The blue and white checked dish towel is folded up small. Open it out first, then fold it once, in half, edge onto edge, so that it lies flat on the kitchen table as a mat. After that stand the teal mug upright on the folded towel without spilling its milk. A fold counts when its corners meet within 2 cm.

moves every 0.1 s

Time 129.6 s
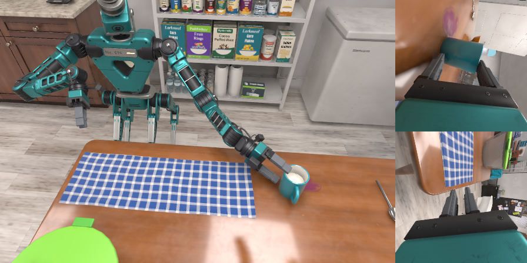C543 R388665432519554418509416447020e310661488 L573676381577530444521405479077e509672482

L496502498501489500500
L495502497501489500500
L495502497501489500500
hold
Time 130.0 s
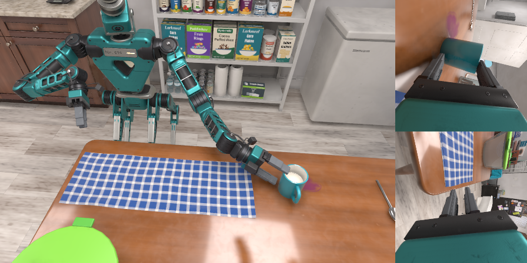C543 R388665432519554418509416447020e310661488 L572675381585530457524405482076e503667475

L498502498501498500500
L500502499
hold
hold
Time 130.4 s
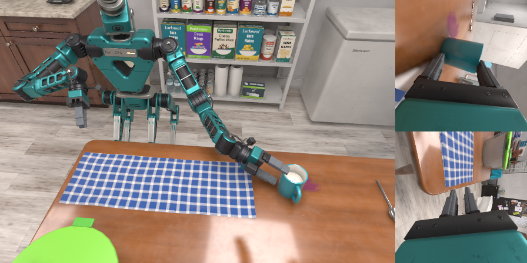C543 R388665432519554418509416447020e310661489 L572675381586529458524405482077e502666473

L499494499502502500500
L498488500504503498512
L494485503510507494500
L490488505517512491513
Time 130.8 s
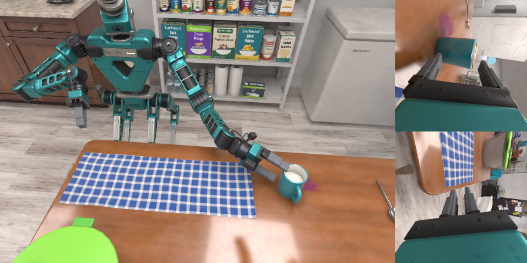C543 R388665432519554418509416447020e310661489 L570671381584530454516406469091e503668475

L492493505520514489500
L496496505520514487500
L498499504520514487500
L500500503519514487503
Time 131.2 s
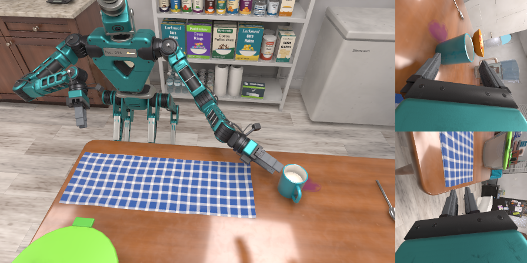C543 R388665432519554418509416447020e310661489 L568669383579530446489420441094e510672482

L502499503518514486500
L502500504518514485500
L503501504518514485500
L503501503517514484500
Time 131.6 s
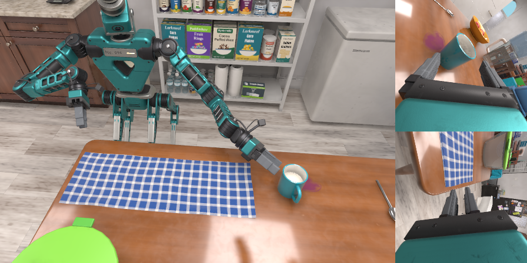C543 R388665432519554418510416447020e310661489 L569670385573528437459445427094e517671489

L504501503516514483500e516496515
L504501503516514483500e515495515
L503501503516513483500
L503500504515513482500
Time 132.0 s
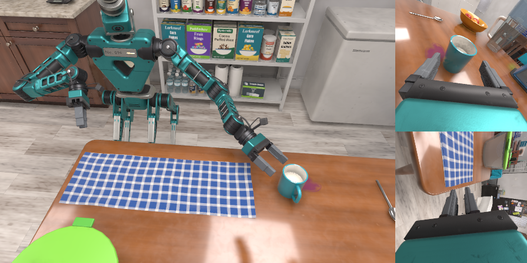C543 R388665432519554418509416447020e310661489 L570670386566526430433478429094e524669496

L503501504513512483500
L503501503511510485500
L502501501506506491500
L501500500
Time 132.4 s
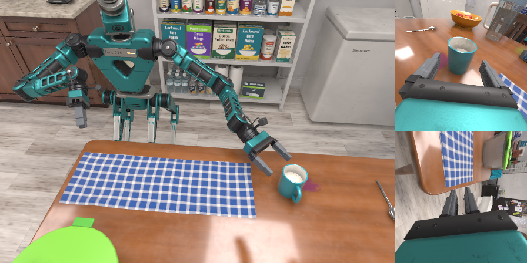C543 R388665432519554418510416447020e310661489 L571670387562524425423500436094e530665502

hold
L500500500500499500500
hold
hold
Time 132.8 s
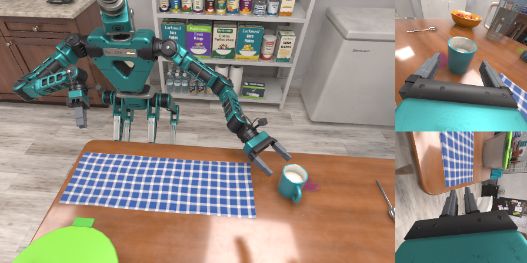C543 R388665432519554418510416447020e310661489 L571670387562524426423500436094e529665501

L506501493
L512503486
L514504483
L514504483
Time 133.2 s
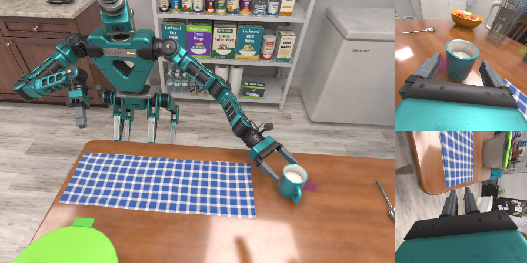C543 R388665432519554418510416447020e310661489 L576672381562524426423500436094e526665495

L514504482
L514504482
L514504483
L512503486
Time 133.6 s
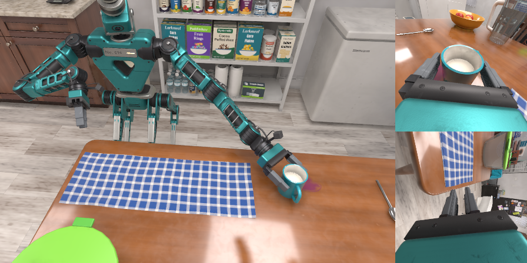C543 R388665432519554418510416447020e310661489 L583673374562524425423500436094e519660483

L506502492
L502501497
hold
hold
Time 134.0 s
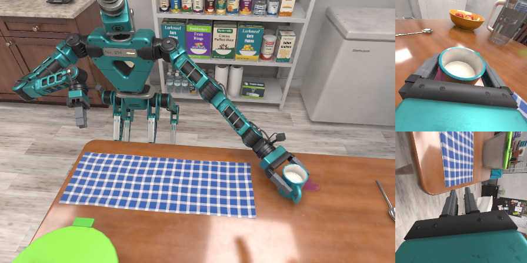C543 R388665432519554418510416447020e310661489 L584674372562524425423500436094e515656478

hold
L500500500500500500472
hold
hold
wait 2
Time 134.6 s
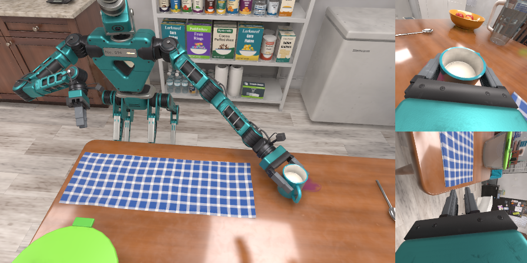C543 R388665432519554418510416447020e310661489 L584674372562524425423500436084e515656478

hold
hold
hold
L499493500
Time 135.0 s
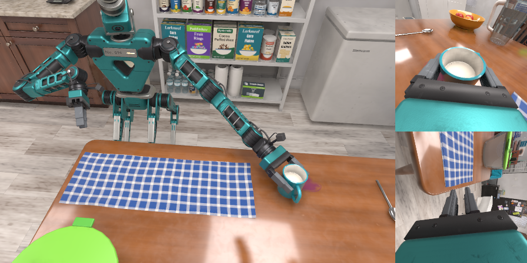C543 R388665432519554418510416447020e310661489 L584674372562524425423500436084e515656478

L499486500
L497480500
L494478500
L492482499
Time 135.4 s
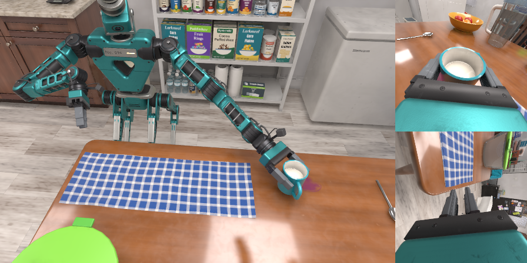C543 R388665432519554418510416447020e310661489 L582667372562524426423500436084e518656480

L492486499
L495491500
hold
hold
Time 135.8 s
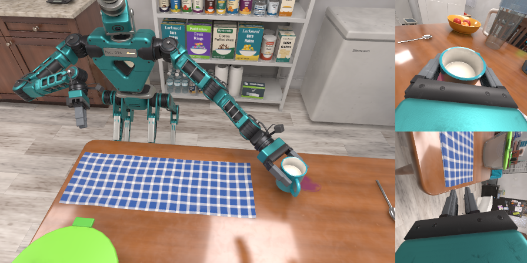C543 R388665432519554418510416447020e310661489 L580664372562524426423500436084e518656481

hold
L492499501500501500500
L483498501
L476498502500502500500
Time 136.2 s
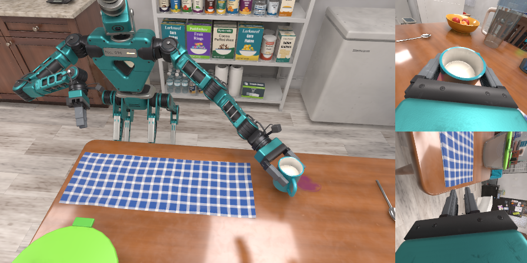C543 R388665432519554418510416447020e310661489 L577664372562524425423500437084e519658483

L471498502500503500500
L465499503500503500500
L460498503499503500500
L459498503499503500500
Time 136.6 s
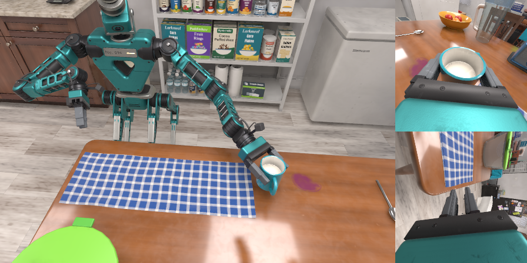C543 R388665432519554418510416447020e310661489 L561664373558524422420500440084e522663489

L459498503500503500500
L458499503500504500500e497511503
L458498503500504500500
L458498503500503499500
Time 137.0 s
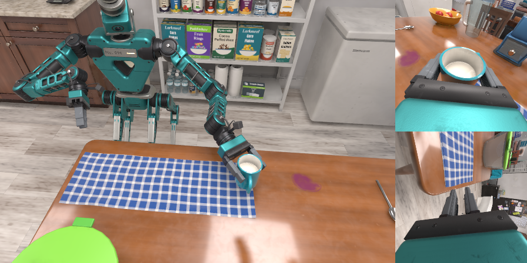C543 R388665432519554418510416447020e310661489 L543664375554525419417500445084e521667491

L458498503499503499500
L458499502499504500500
L458499502500504500500
L458499503500503500500
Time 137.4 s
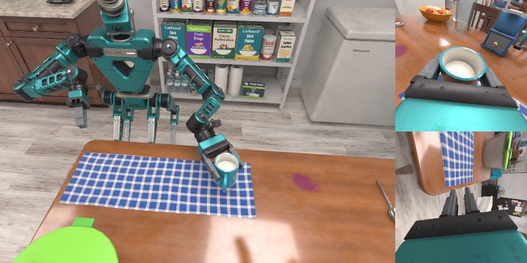C543 R388665432519554418510416447020e310661488 L524664376549524417414500449084e518671490

L458498503500503500500
L458498503500504500500
L458498503499504500500
L459499503499503500500
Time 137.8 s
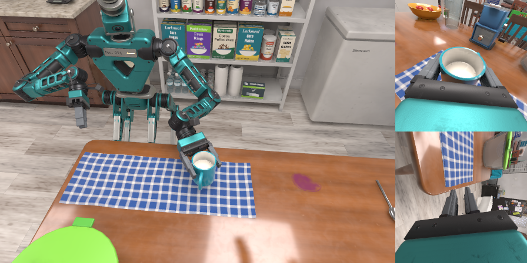C543 R388665432519554418510416447020e310661488 L506664377545524414411500454084e513674487

L458499503500503500500
L458498503500504500500
L459498503500504500500e480508491
L462500503500503500500
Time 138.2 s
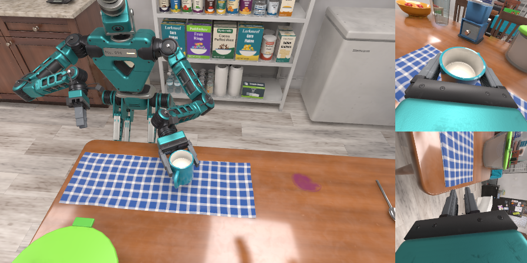C543 R388665432519554418510416447020e310661488 L487664379540524412409500458084e505677483

L467503502499502500500
L476507502499502500500
L485512502
L493513501500501500500
